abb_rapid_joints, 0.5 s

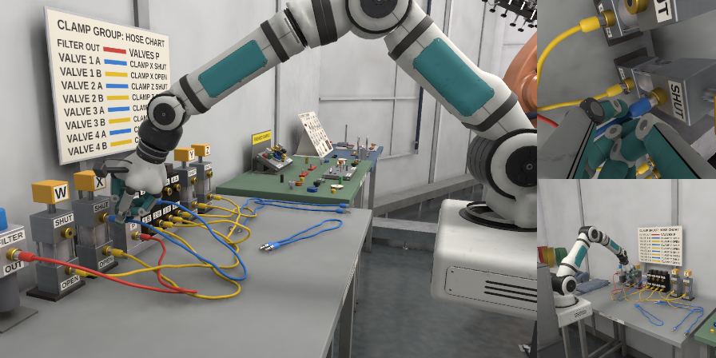R joints -17 38 84 -8 30 88, 765 198 132, 47 7 -88, 39 -91 14, 15, tips 0 -11 147, -20 6 93, 15 21 146, -5 7 146, 12 4 124. Torso joints 670. Base. Camera 159 806 393, 40 -89 -22, -91 -42 1
MoveAbsJ [-17.1,37.6,84.0,-8.5,30.4,88.2], vmax, fine, tool0;
g_MoveTo 14.8;
Set_thumb [0.0,-11.3,147.3];
Set_index [-20.0,6.2,93.3];
Set_middle [15.4,21.0,146.3];
Set_ring [-5.3,7.0,146.3];
Set_little [12.0,3.6,124.2];
Set_torso [670.4];
Set_base [0.0,0.0,0.0];

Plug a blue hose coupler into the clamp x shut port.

MoveAbsJ [-17.1,37.1,84.7,-8.5,30.2,88.3], vmax, fine, tool0;
g_MoveTo 18.8;
Set_thumb [0.0,-17.3,147.4];
Set_index [-20.0,6.2,93.4];
Set_middle [15.3,21.2,146.2];
Set_ring [-10.5,13.7,147.0];
Set_little [12.3,3.8,124.0];
Set_base [-0.3,-0.1,0.0];
